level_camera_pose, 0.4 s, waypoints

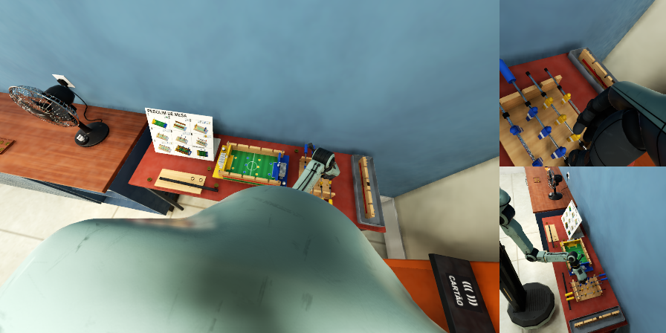R 377 823 388, -15 99 1, 97 15 17, 22, tips 19 35 149, 31 77 150, 8 77 150, -13 49 80. Base. Head 20 62. Camera 985, 0 88 47, 100 0 0
R594706347485599501597515517022t500500500i500500500m500500500r500500500 B500500500 E500500

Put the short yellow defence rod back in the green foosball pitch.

R622717345483599503597517483022t500499499m500501500
